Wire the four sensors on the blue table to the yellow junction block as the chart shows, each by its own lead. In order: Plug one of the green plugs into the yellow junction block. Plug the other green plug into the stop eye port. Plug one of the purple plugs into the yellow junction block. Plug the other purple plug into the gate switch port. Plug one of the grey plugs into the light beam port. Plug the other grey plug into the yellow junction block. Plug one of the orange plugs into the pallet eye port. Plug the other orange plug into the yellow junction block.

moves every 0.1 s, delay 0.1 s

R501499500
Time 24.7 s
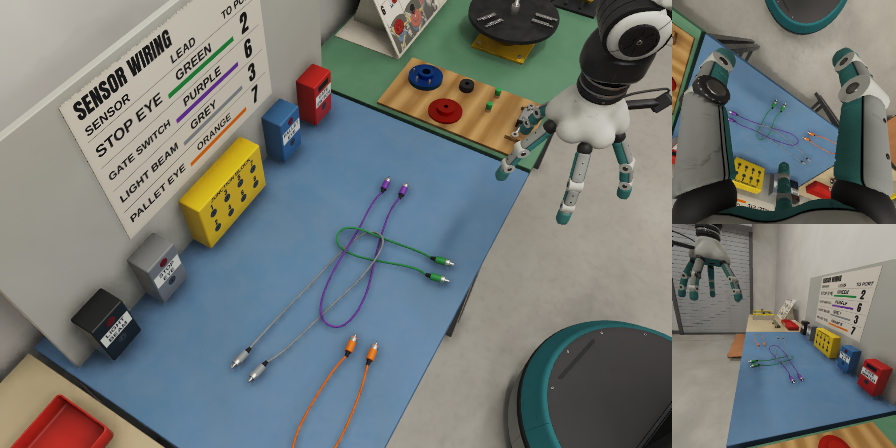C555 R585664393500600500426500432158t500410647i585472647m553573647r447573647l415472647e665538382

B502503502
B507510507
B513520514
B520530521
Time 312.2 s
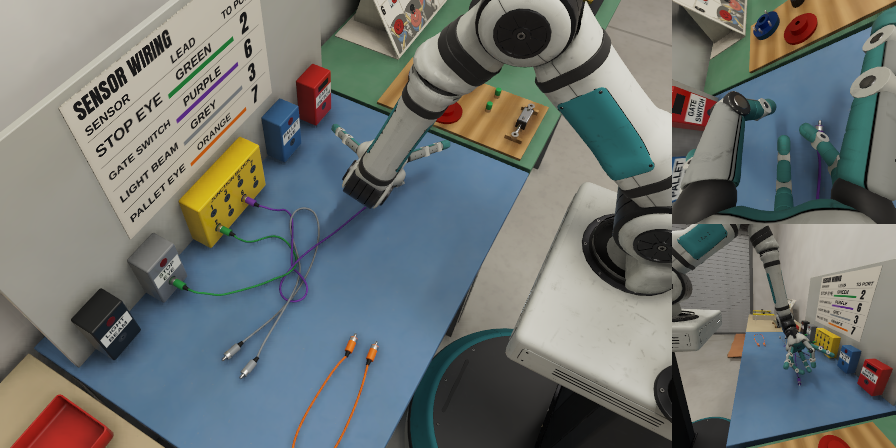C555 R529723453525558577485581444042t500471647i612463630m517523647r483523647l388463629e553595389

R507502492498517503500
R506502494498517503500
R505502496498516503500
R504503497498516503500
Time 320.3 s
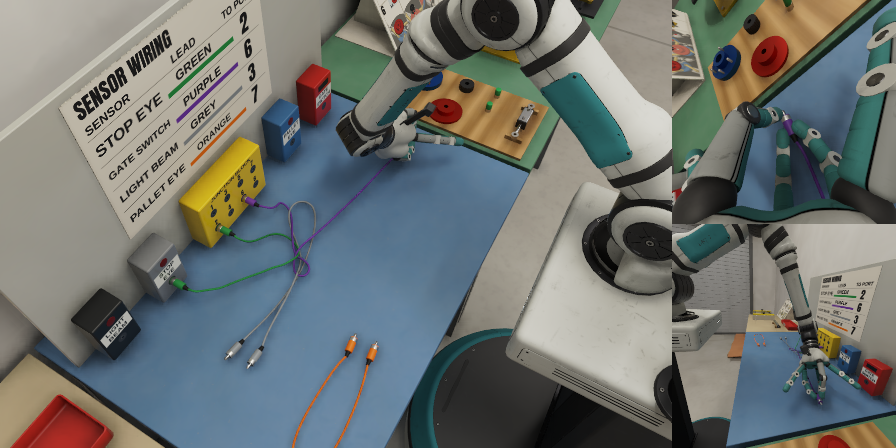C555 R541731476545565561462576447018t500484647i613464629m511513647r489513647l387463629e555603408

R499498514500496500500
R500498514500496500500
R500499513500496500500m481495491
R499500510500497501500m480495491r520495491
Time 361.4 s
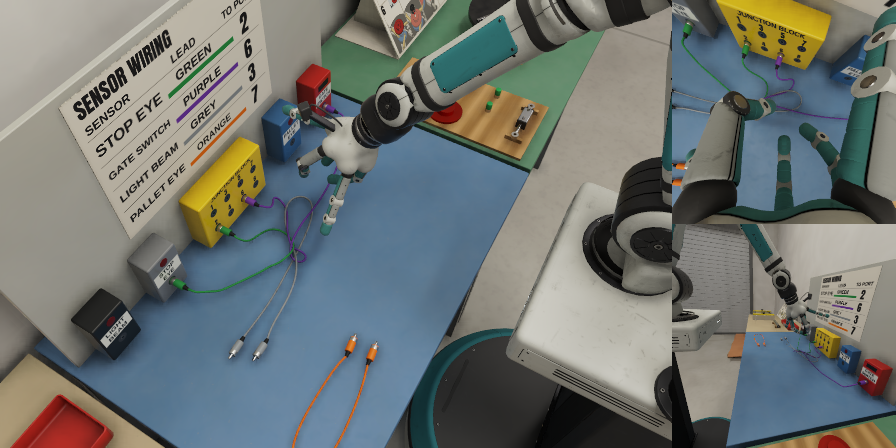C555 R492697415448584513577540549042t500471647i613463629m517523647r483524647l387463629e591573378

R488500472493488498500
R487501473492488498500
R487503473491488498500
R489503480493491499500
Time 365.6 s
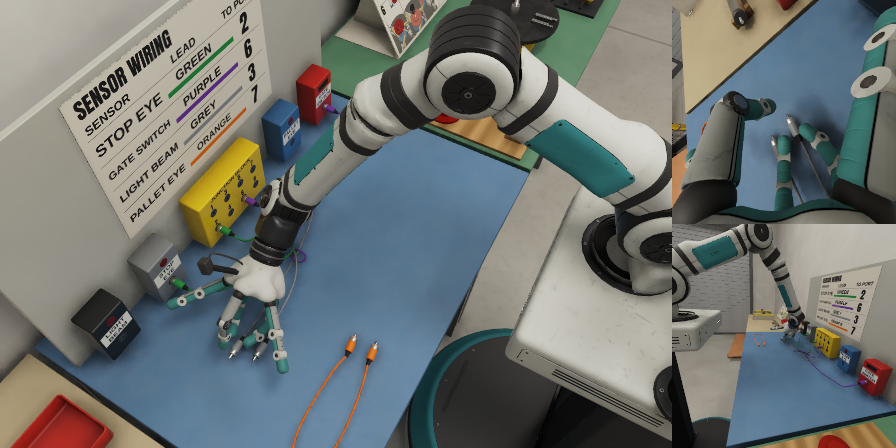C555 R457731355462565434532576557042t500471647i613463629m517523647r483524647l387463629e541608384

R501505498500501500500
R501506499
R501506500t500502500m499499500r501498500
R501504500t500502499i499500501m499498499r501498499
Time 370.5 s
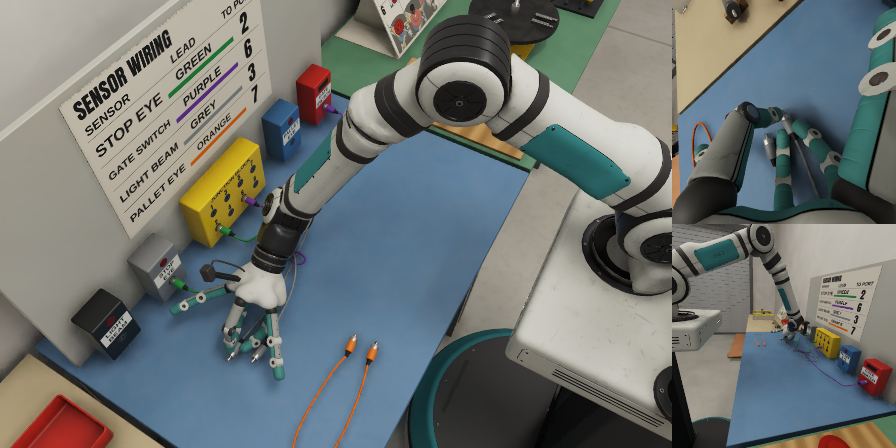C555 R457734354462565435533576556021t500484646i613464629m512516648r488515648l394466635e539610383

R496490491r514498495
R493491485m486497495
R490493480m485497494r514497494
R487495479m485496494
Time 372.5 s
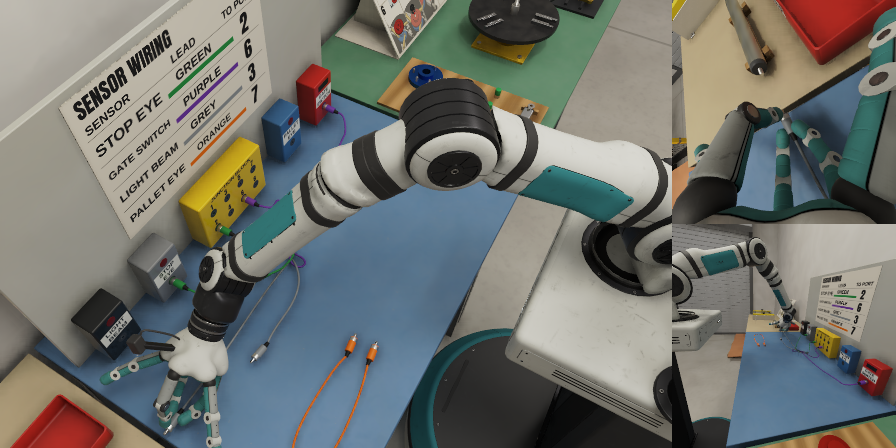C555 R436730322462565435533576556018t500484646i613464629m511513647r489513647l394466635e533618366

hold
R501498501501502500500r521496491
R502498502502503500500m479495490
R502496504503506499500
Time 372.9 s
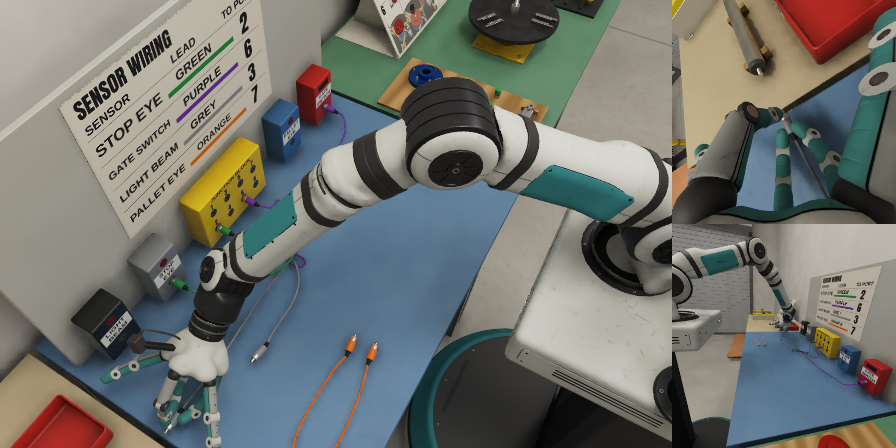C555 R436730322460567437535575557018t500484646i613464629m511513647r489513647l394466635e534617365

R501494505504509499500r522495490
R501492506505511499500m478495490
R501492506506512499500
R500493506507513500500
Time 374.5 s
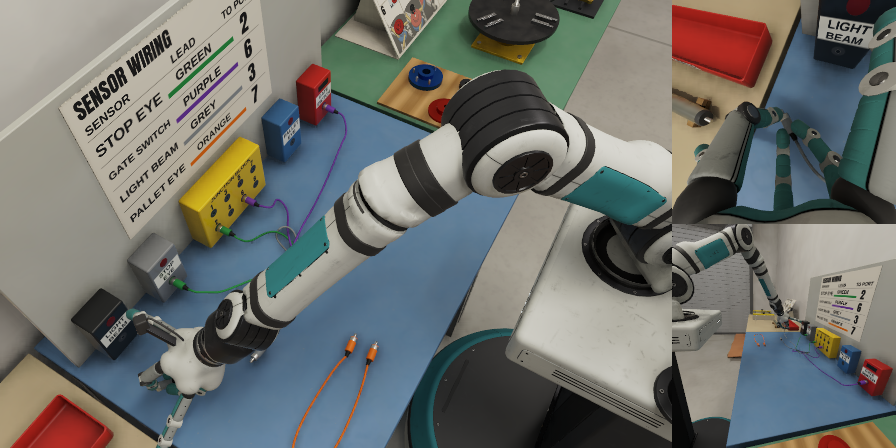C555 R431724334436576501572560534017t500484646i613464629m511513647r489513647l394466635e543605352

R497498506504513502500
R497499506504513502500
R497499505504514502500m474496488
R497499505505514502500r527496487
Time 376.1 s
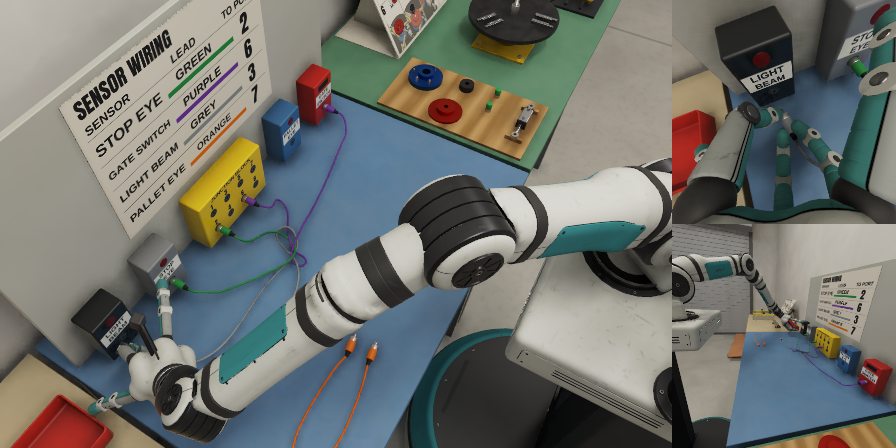C555 R420727347446562557571570491017t500484646i613464629m511513647r489513647l394466635e534629340

R494498505
R498498502500500501500r530496485
hold
Rm470496485
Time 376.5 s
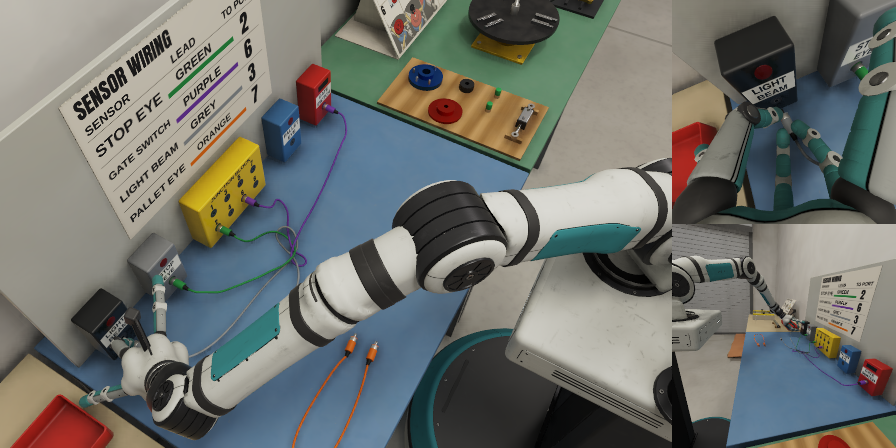C555 R418727348446561557570571490017t500484646i613464629m511513647r489513647l394466635e533631340

Rr530496484
hold
Rr531496484
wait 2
Rm469496484
Rr531495483
Rr532495483
hold
R500498501500501500500
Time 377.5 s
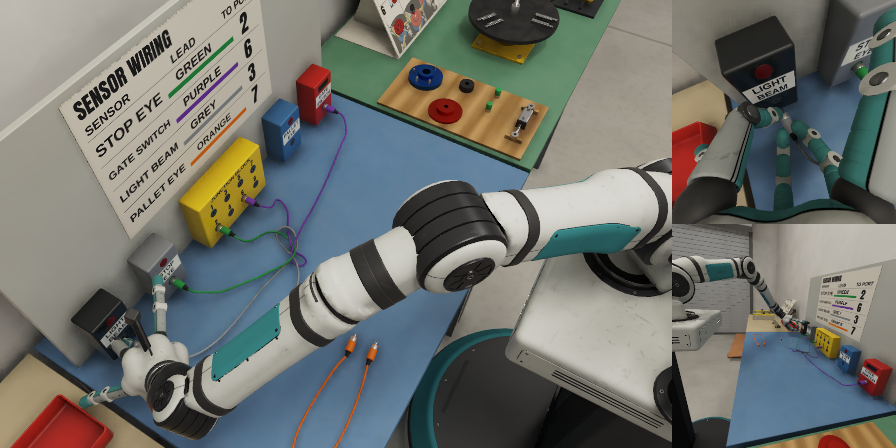C555 R418727348445561557570571490017t500484646i613464629m511513647r489513647l394466635e533631340

R498499501499502500500m468495484
R497499502499503500500
R496498503m468495483r533495482
R496498503500501500500
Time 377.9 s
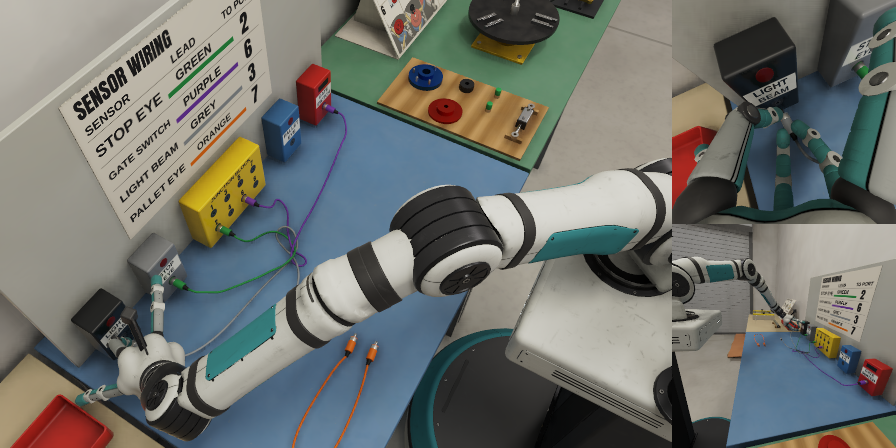C555 R416727349448562559569571488017t500484646i613464629m511513647r489513647l394466635e532633341

R496499503
R496499503m467495483
R497498503
R498498502m467495482r534495481
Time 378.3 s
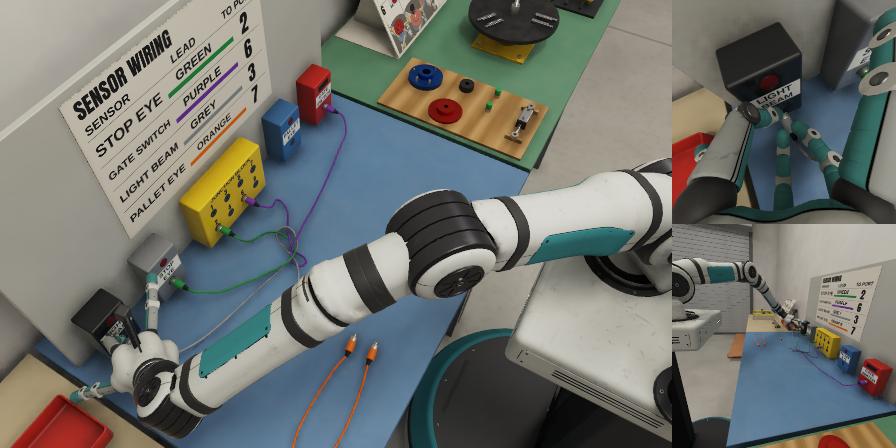C555 R414727350448562559570571487017t500484646i613464629m511513647r489513647l394466635e531636341

R498498502
R498498502
R498498503
R498497502m466495482r534495481
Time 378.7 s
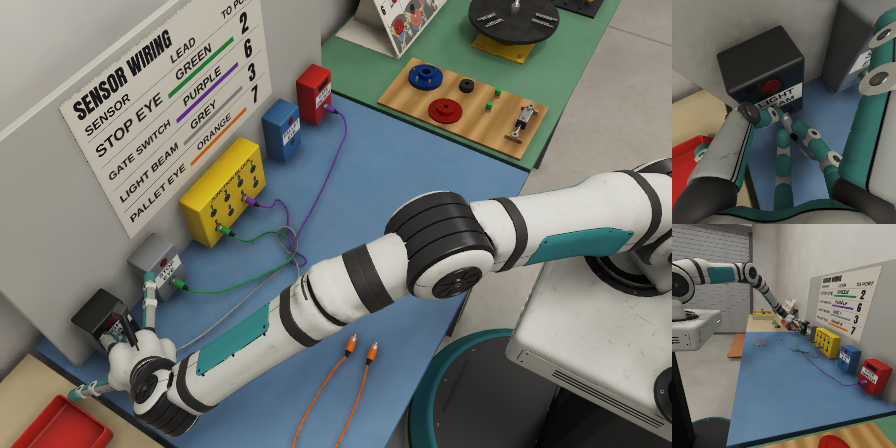C555 R414727351448562559570571487018t500484646i613464629m511513647r489513647l394466635e531637341

R498497502m466495481
Rr535494480
R499498502
Rm465494481
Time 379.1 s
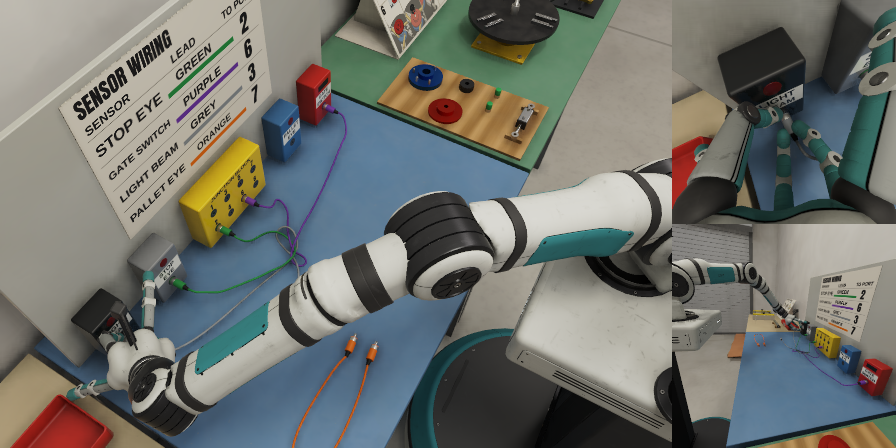C555 R413726351448562559570570487018t500484646i613464629m511514647r489514647l394466635e531637342

R499498502m465494480
R498498503
R497498504
R496497504m464494480r535493479
R496497504m464493480
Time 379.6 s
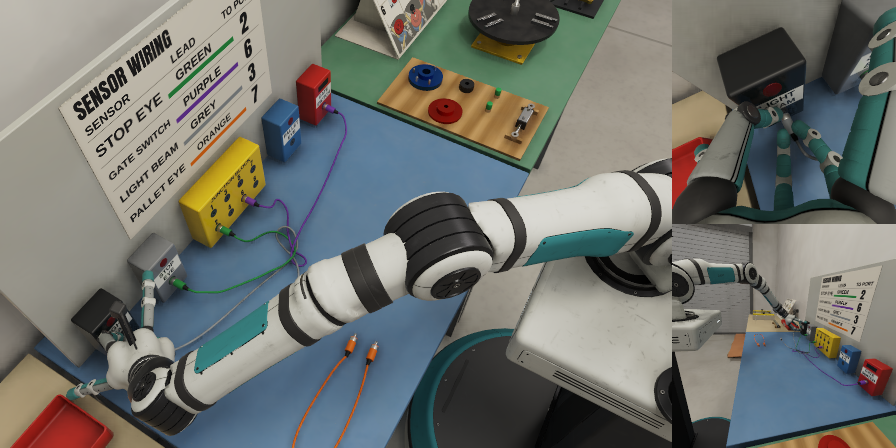C555 R413726351448562559570570487018t500484646i613464629m511514647r490514647l394466635e530637342

R496498505m464493479
R496498505
Rt500498501m463493479
hold
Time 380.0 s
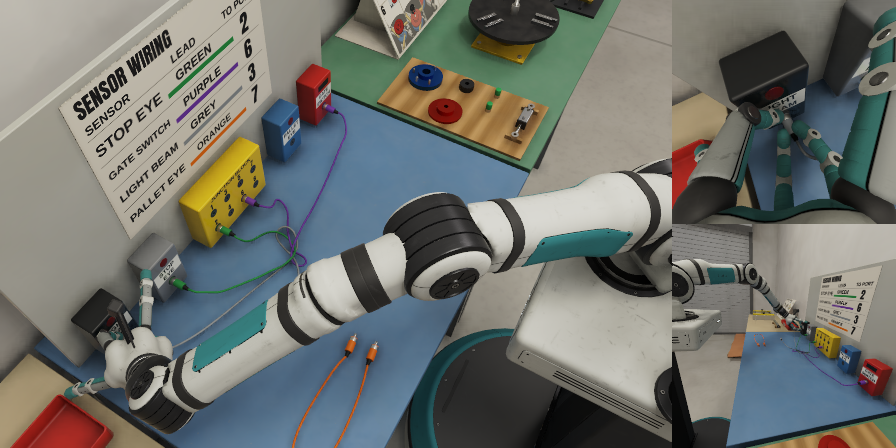C555 R412726351448562559570570487016t500487645i613464629m511514647r490514647l394466635e530638342

Rt500496502m463492478r536492478
hold
Rt500495503
R497498504t500494503
R496498505m463491478r536491477
Rt500493503
R495498505t500492504
Rt500491504m462491477
R496498505m462490477
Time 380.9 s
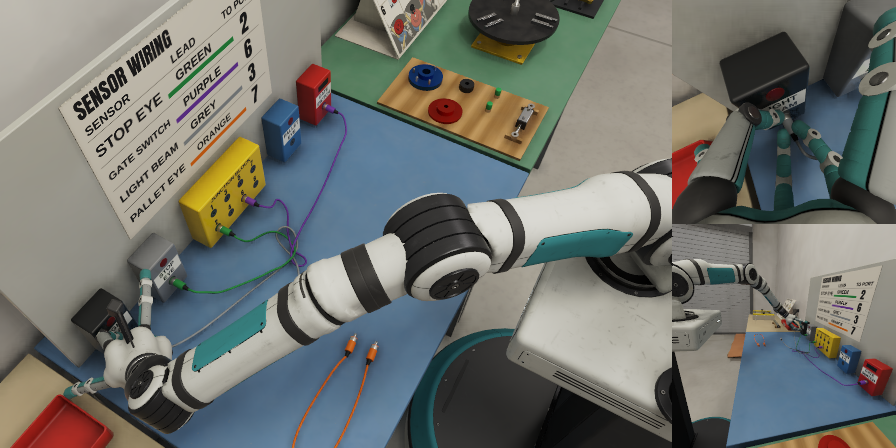C555 R412726351448562559570570487016t500487645i613464629m511514647r490514647l394466635e530638342

Rt500490505
Rt500489505r537490477
Rm462490476r537490476
R495499506t500488505
R494499506t500487506m462489476
R493498506t500486506
Rr537489476
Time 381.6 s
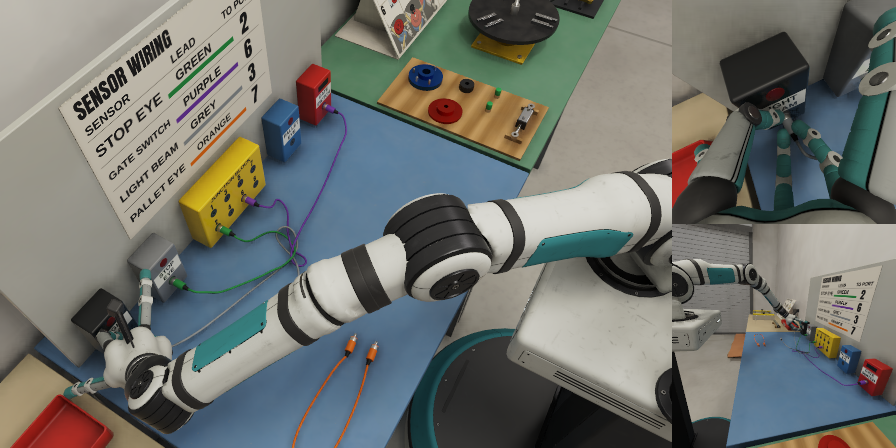C555 R412726351448562559570570487016t500487645i613464629m511514647r490514647l394466635e530639342

R493499507t500485506m462489475r537489475
Rt500484506
Rt500483507m462488475
hold
R494499506t500482507
R496499505t500481507m461488474r537488474
R498499504
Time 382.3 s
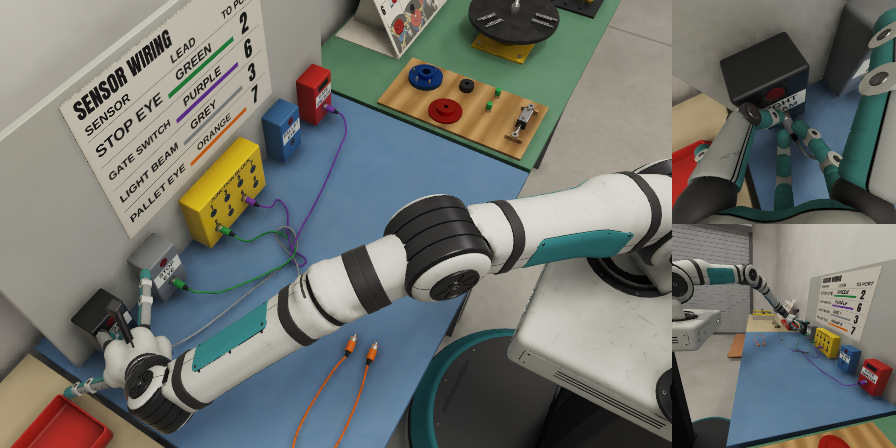C555 R412726351448562559570570487016t500487645i613464629m511513647r490514647l394466635e530638342

R500499503t500480507
R501498503m461488474
R502498502t500481507
R501498502500501500500t500481507
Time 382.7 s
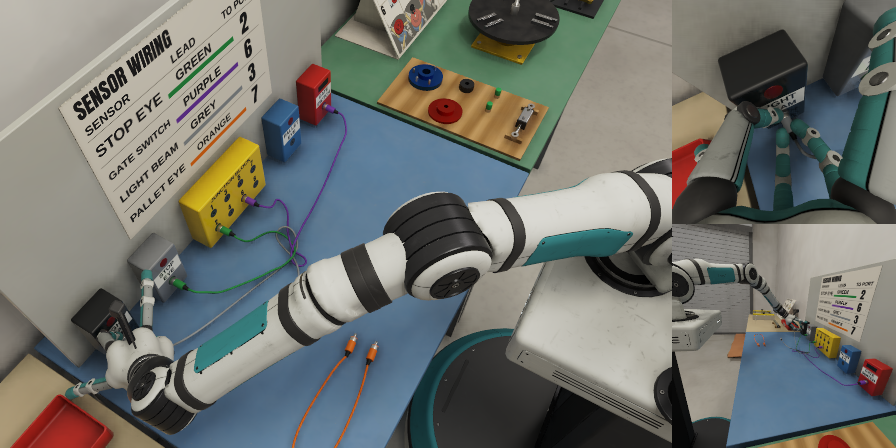C555 R413727351448562559570571488015t500484646i613464629m511510646r489511646l394466635e530637342

Rm462491475
Rm462492475
Rt500483507r537493476
Rm462493475
R501497502502499503500t500482506m463494475r537494476
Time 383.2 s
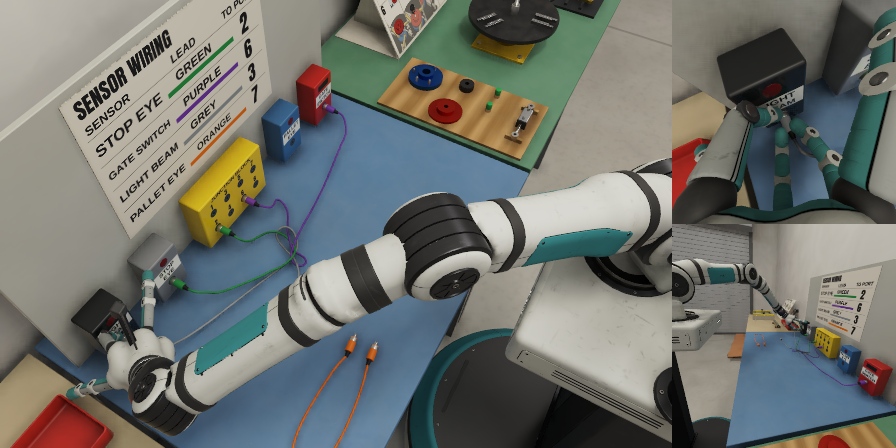C555 R413727351448561559569571488014t500483647i613464629m511509646r489510646l394466635e530637342

R501498502505497508500m463495476r536495477
R500498502507495512500t500481505m465497476r535497477
R499495501508495514500t500481505m465498477r535498478
R499494501508495513500m465498478r534498478
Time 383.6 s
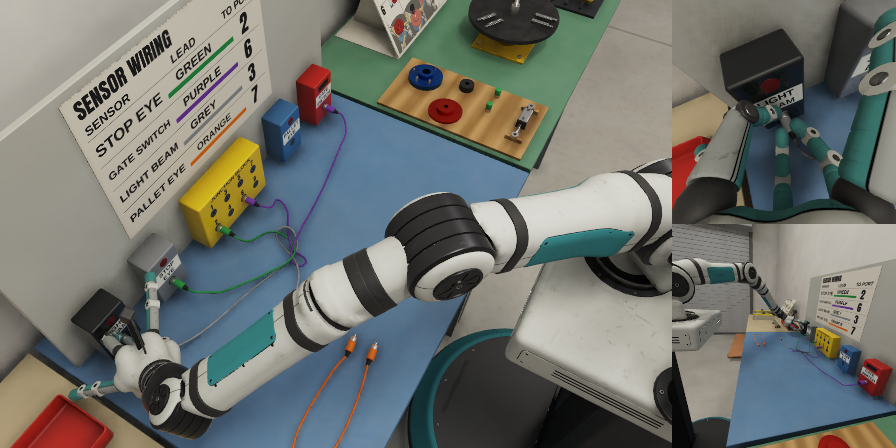C555 R413727351438550560561579497018t500481647i613464629m511511645r489511646l394466635e531636340

R499494500508495512500t500480504m467500479r533500479
R499494500507495511500t500482504r533498479
R499494500506496510500t500480503m470501481r531501481
R499493499504497508500t500484503m469499481r531498481
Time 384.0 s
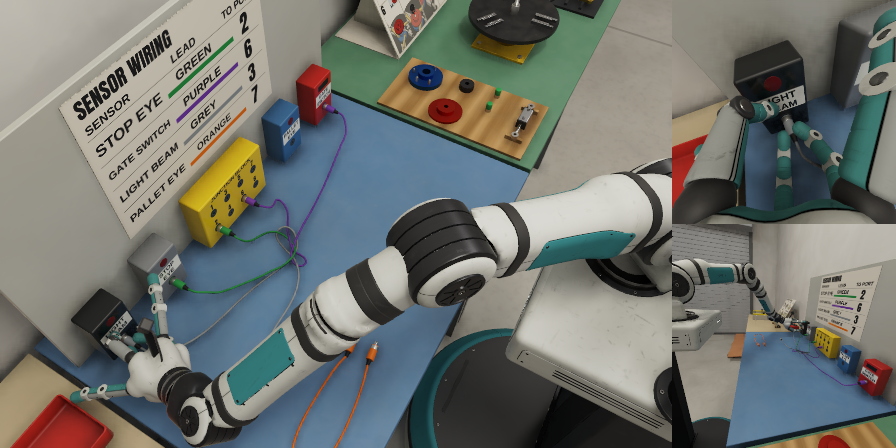C555 R413726351427533560548587509028t500474647i613464629m511517645r488517645l394466635e531638339

R498493499503497507500t500483502m471501482r529500482
R499494500t500484502m472500483r528499483
R499495500501499502500m472499484r527498484
Rt500489503
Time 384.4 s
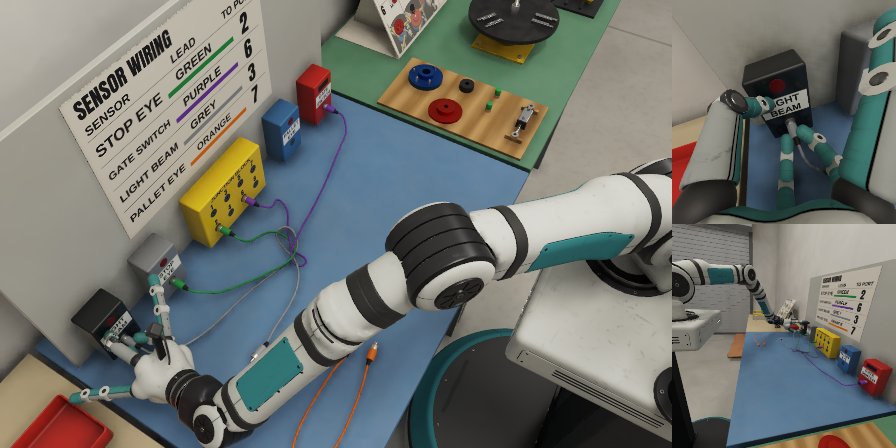C555 R413725351423526559541590514042t500468646i613464629m512524645r489524645l394466635e531638339

Rt500491503m473497485r527496485
Rt500492504m473497486r527496486
Rt500493503
Rt500494503m473496487
Rm474495488r524493488
Rt500495503
Rt500496503m474495489r523492489
Rm475494489r522492489
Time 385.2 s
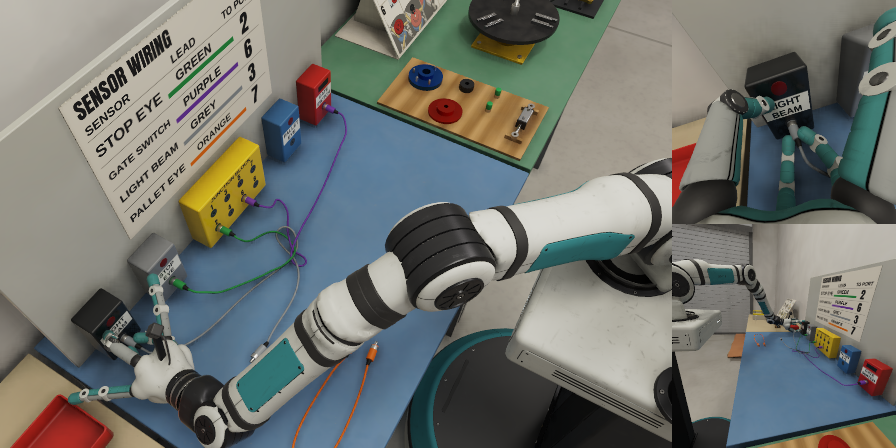C555 R413724350423525558540591515043t500469648i613464629m512526646r489526646l394466635e531639339

Rt500497502r522491489
Rm476494489r521491489
Rt500498501
Rt500499501m477493489r522492489
Rm477493490r521491490
Rt500500501m478493490
Rr520491490
Rt500500499m479493490
Rr519491490
Rt500500499m480493491r518491491
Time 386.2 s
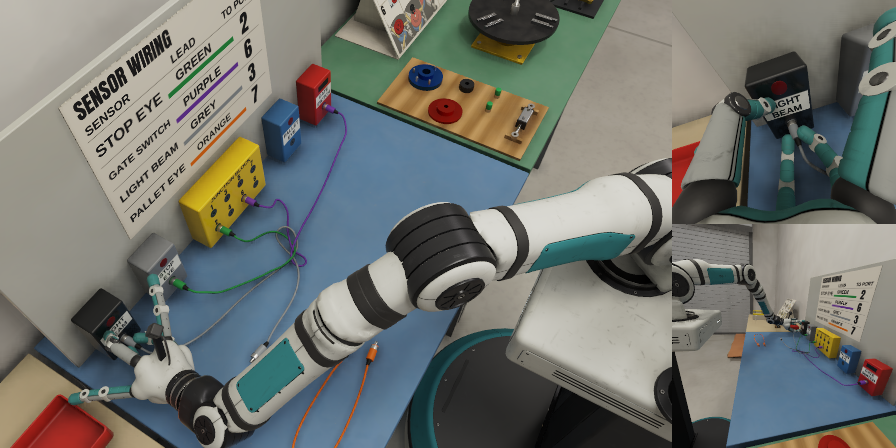C555 R413725350423526559541590514041t500470647i613464629m512525646r489525646l394466635e531638339

Rt500501500m481493491
R499497501500500501500r517491491
Rt500502500m482493492r516491492
Rm483493492
Rr515491492
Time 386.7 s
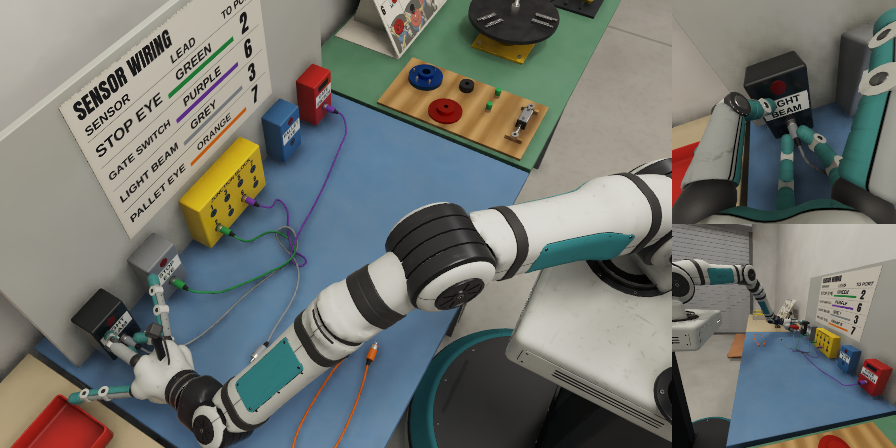C555 R413725350424526559541590514039t500472647i613464629m512524646r488524646l394466635e531639339

Rm485493493r514491492
Rr513491493
Rm486494494r512492493
Rm488495495r511493494
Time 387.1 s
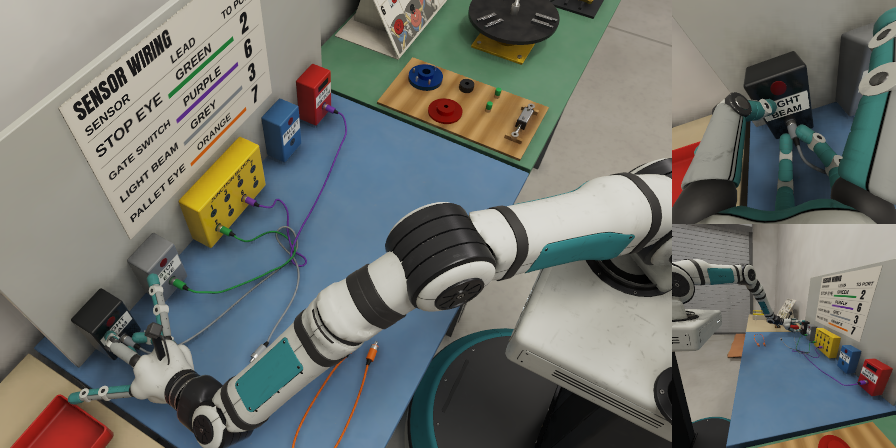C555 R413724350423526559541590514036t500472647i613464629m511522645r487521645l394466635e531638339

Rm489495495r511494494
Rm490496495r510495495
Rm491496496r509495496
Rt500499500m492497497r508497497
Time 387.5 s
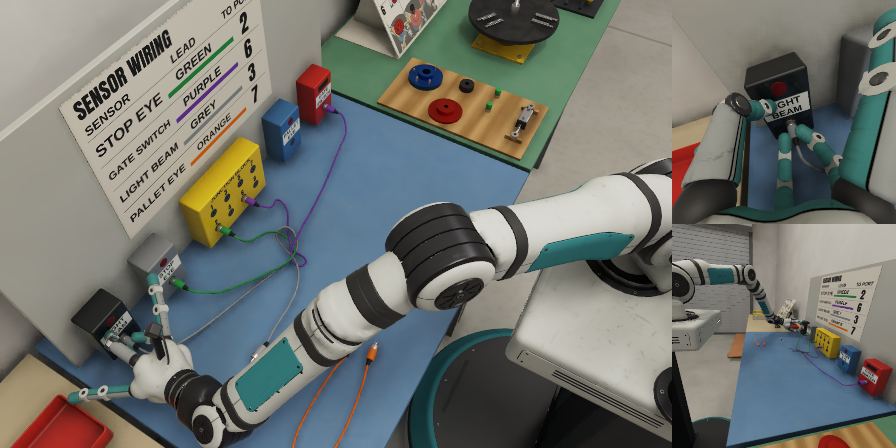C555 R412724350423525559540590514026t500473646i613464629m507518642r493516642l394466635e531639339

Rt500498500m496501499r502502500
Rt500497500m504505503r494506504
Rm508506504r491507505
Rm509507504r491507504
Rm509506504r493505503
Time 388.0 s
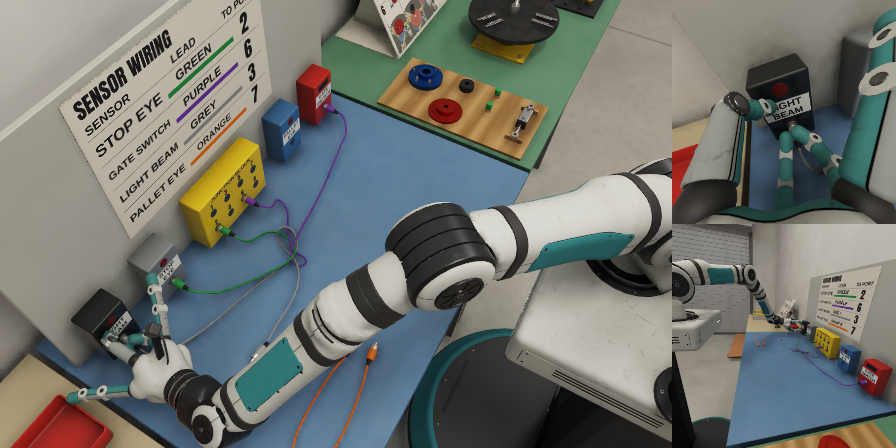C555 R412724350423525559540590514037t500471646i613464629m513521645r486521646l394466635e531639339

Rm506503502r497502501
Rm502500501
Rm500499499
Rt500499501
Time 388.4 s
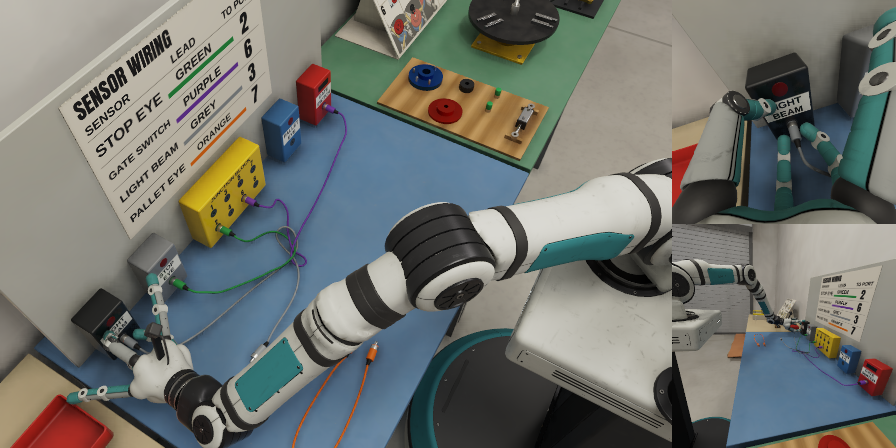C555 R412724350423525559540591514041t500471646i613464629m517523646r483523647l394466635e531639339

hold
Rt500498501
R503496499
R505492497
R508485493500498499500t500499500
R511481492499497497500t500501500
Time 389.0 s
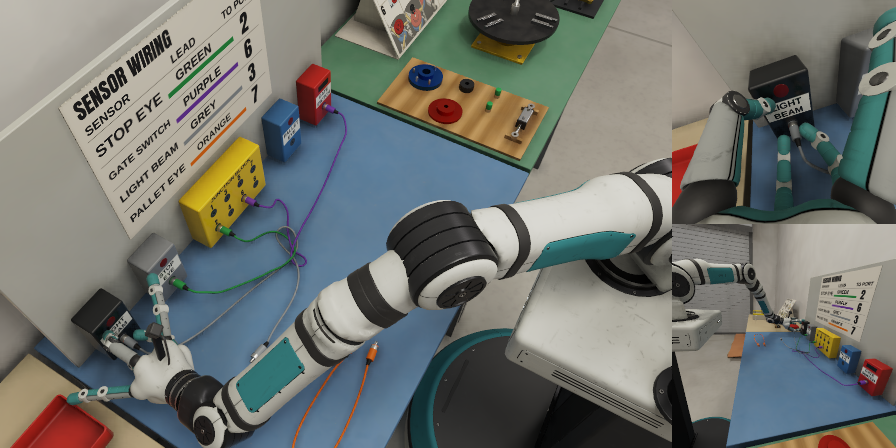C555 R414722349422525558541590515043t500470647i613464629m517523646r483523647l394466635e532635338

R513480492498495493500
R516483494498493489500
R517487495498491487500
R518491497498491487500
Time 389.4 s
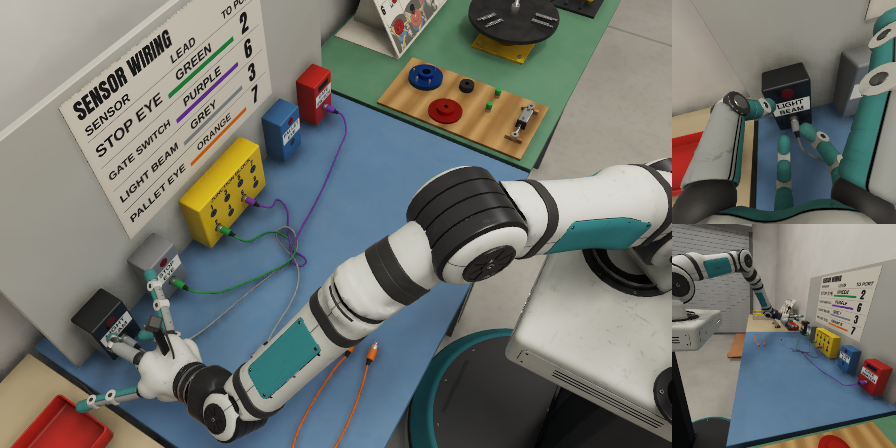C555 R421715345422540548553583518042t500471647i613464629m517523646r483523647l394466635e538620340

R519494499498491487500
R519495499498490487500
R519495500498490488500
R518495501499489488500
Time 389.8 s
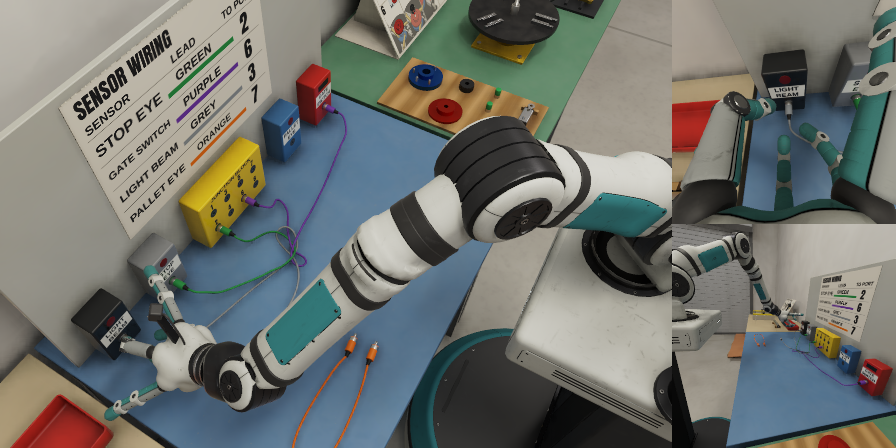C555 R428714344424555535564573525042t500471647i613464629m517523646r483523647l394466635e543608345

R518496502499489488500
R518497502498489489500
R518498501497488490500
R518498502497487490500
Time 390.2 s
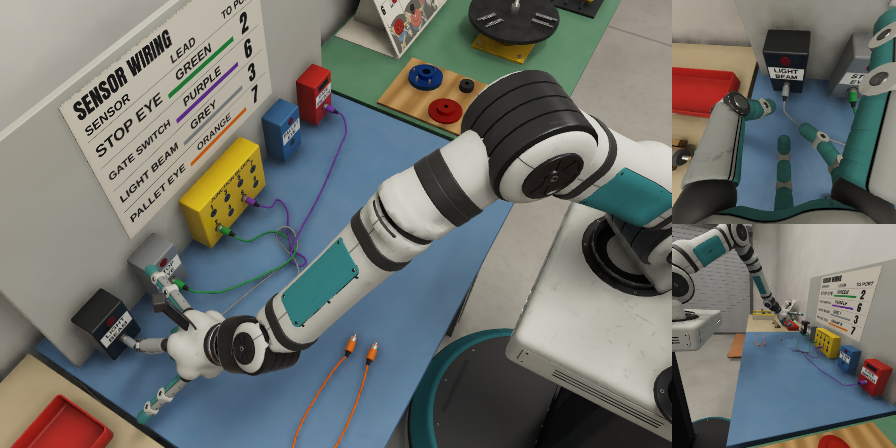C555 R436714344429567521569563535042t500471647i613464629m517523646r483523647l394466635e549599350

R519498502497487491500
R519499503496487491500
R518500503495487492500
R517500504495486493500
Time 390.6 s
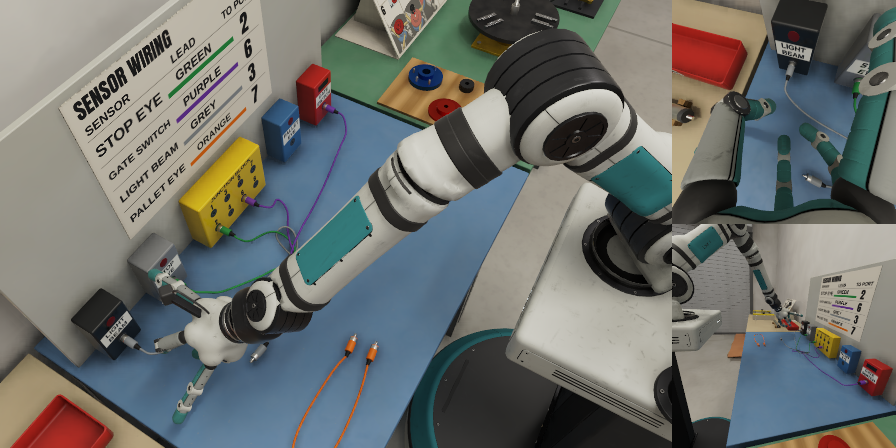C555 R442714345434575506569557544042t500471647i613464629m517523646r483523647l394466635e553593356

R518502503495486494500
R519502503495486495500
R519503504494486496500
R518502504493485497500
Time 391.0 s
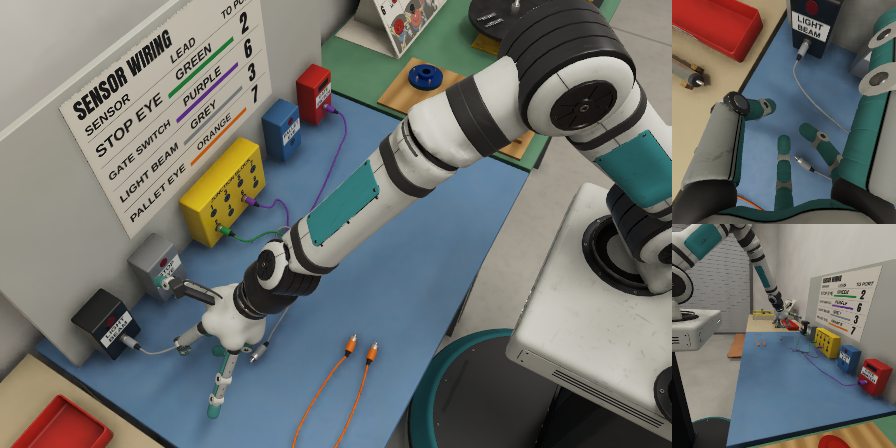C555 R450715346442580484562556555042t500471647i613464629m517523646r483523647l394466635e556590362

R518504504492485498500
R519504505492486499500
R519505507492487500500
R519506508491487501500
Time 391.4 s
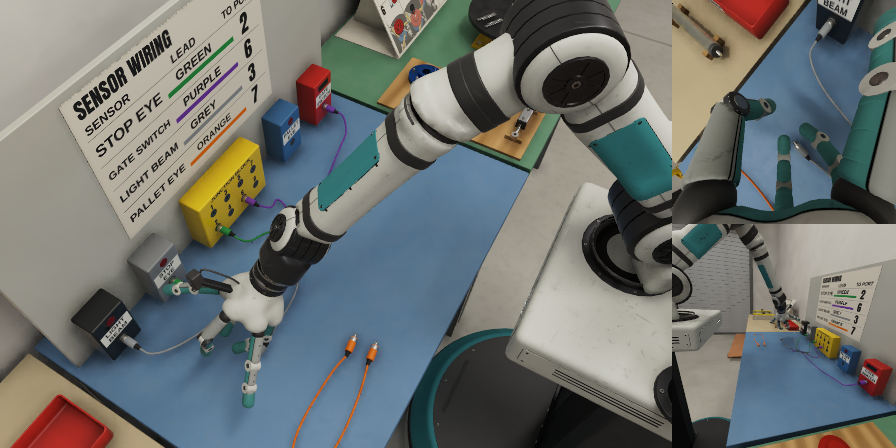C555 R458717347448577464551562560042t500471647i613464629m517523646r483523647l394466635e556590368

R519509510489487502500
R519510512488489503500
R518514512488491503500
R516518510489492502500
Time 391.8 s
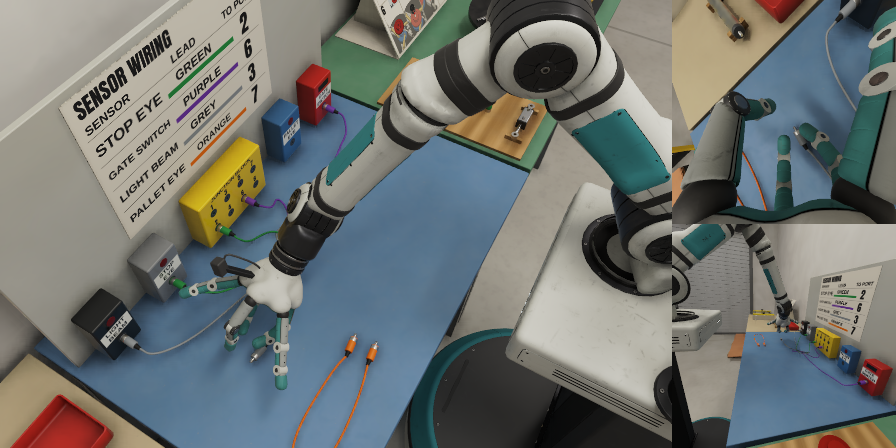C555 R465722351453568444539573556042t500471647i613464629m517523646r483523647l394466635e552594377

R510521506493495501500
R505521502496498499500
R502516499
R501509499
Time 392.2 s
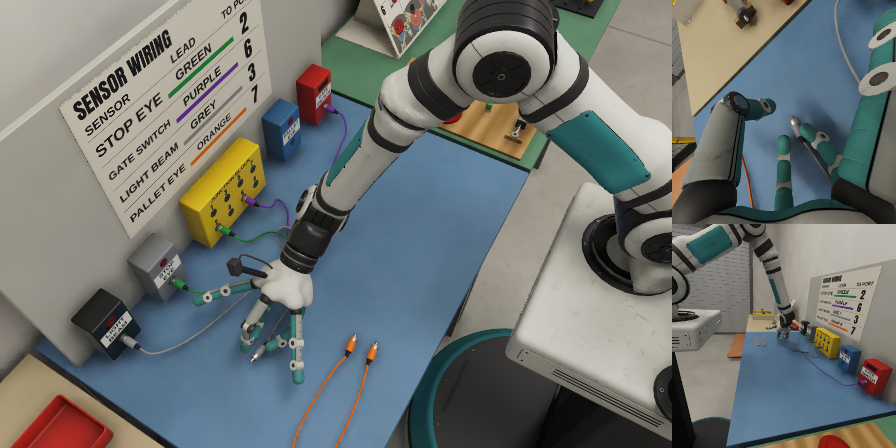C555 R467730352455565439538576553042t500471647i613464629m517523646r483523647l394466635e546601381

R501503500
hold
hold
hold
R501502500500502500500
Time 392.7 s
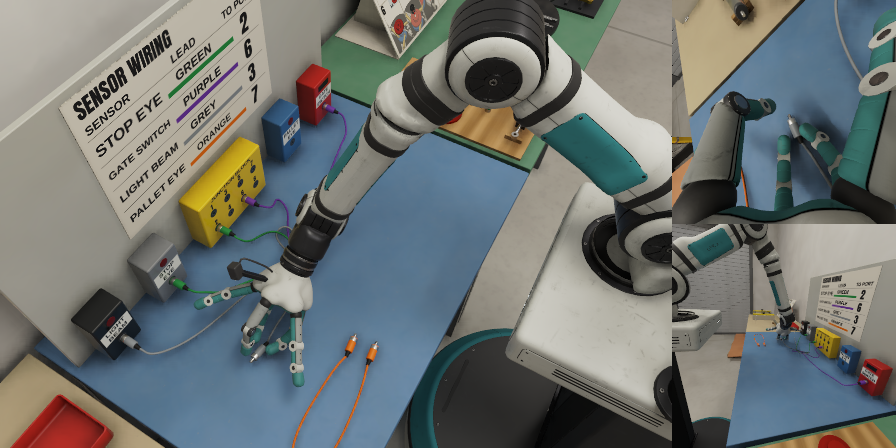C555 R467731352455565439538576553042t500471647i613464629m517523646r483523647l394466635e545602381

R502504501500504500500
R502505501
R501504501500502500500t500503500m499499500r501498500l493497494
R501504501t500503499i500500501r501498499
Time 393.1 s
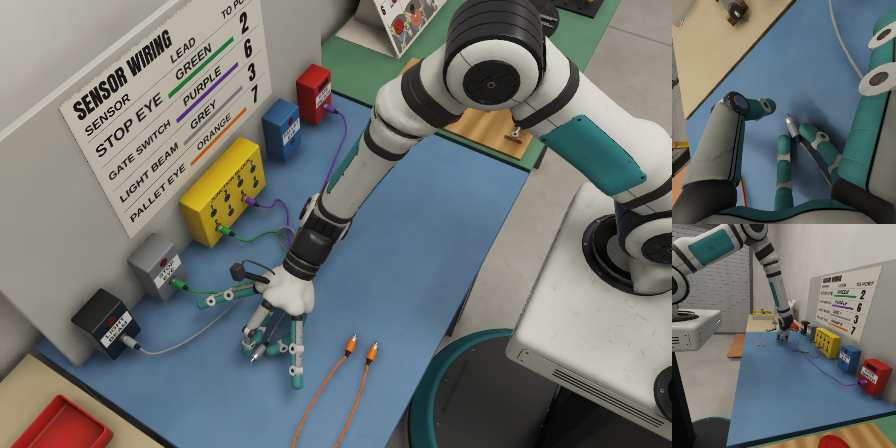C555 R467733352453565441540576551041t500471647i613464629m517523646r483523647l393466635e544603381

R501503500500500500500t500506497i498500502m497496498r503496498l496498496
Rt500503500i500500501m499499500r502498500l496499496
R501501500t500503501m498497501r502497501
hold
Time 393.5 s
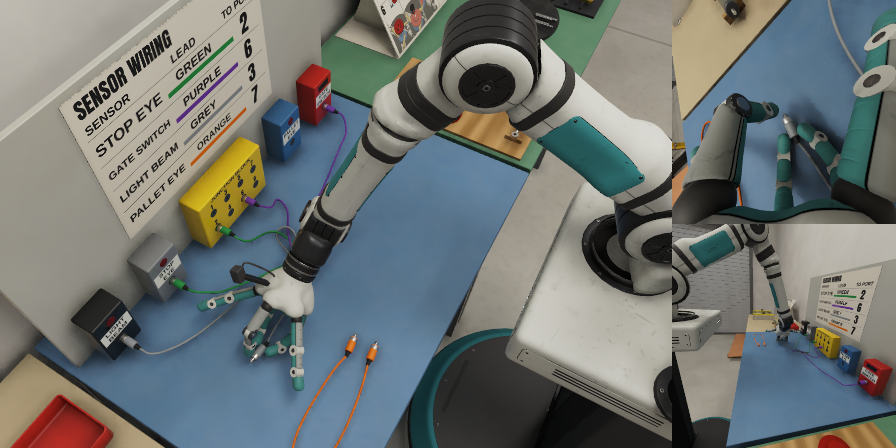C555 R467735352453565441540576551033t500476647i612464630m515520646r486520647l391465633e544603381

R502501501t500504500m498497500r503497500
R502501501t500505500m496496500r503496500
R501501500t500502499m498499499r501499499
Rt500505498i500500499m496496498r504496498l498499498
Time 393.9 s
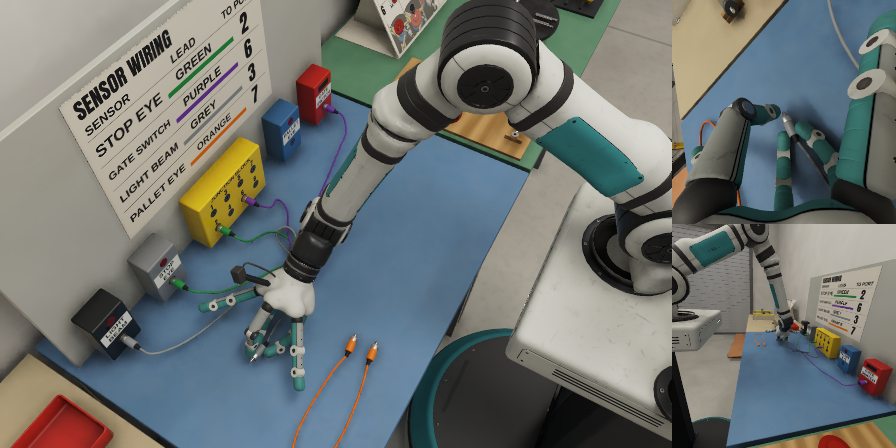C555 R467735352453565441540576551025t500480647i611464631m514516647r487516647l391465633e543604381

R501500500t500509496i497501503m494493496r506493496l502500501
Rt500512494i494502505m492491495r508491495l504501504
Ri494502505r508492495l506502505
Rt500505497i494502505m492495496l504502503
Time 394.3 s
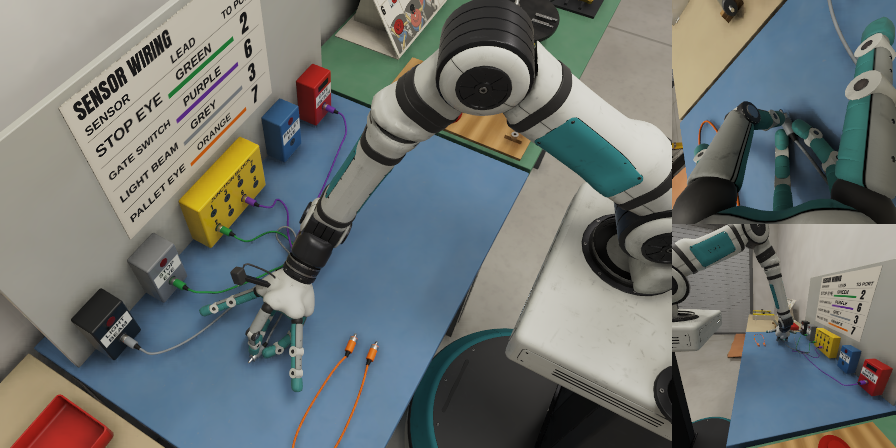C555 R467736352453565441540576551010t500492640i605466636m513509644r488509644l396466637e543604381

Ri494502504r508496496l504502503
Rt500501500i496501503m492497497
Rl504501503
hold
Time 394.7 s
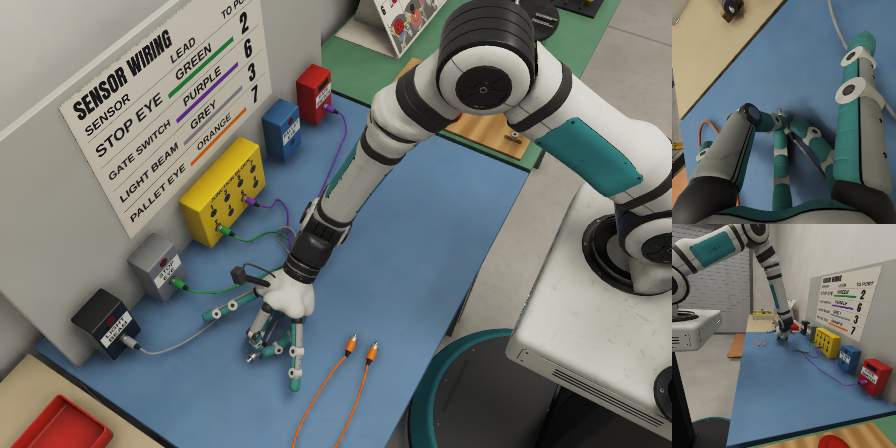C555 R467736352453565441540576551009t500493640i599468641m512508644r488508644l399467639e543604381

Rt500501500r508497497
Rl500500499
hold
Rm492497497r509497497
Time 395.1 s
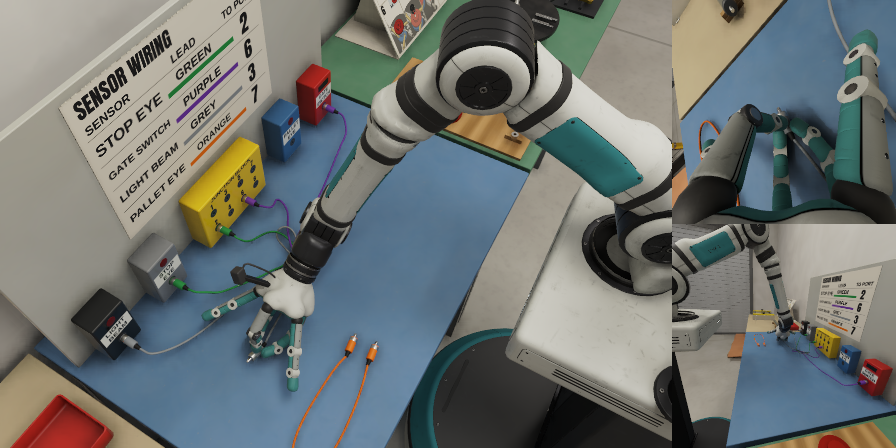C555 R467735352453565441540576551007t500494640i600468640m512508644r488507644l404469642e543604381

Rt500501500l497499498
Rm491497497
Rt500498502i499500500m492500498r507499498
hold
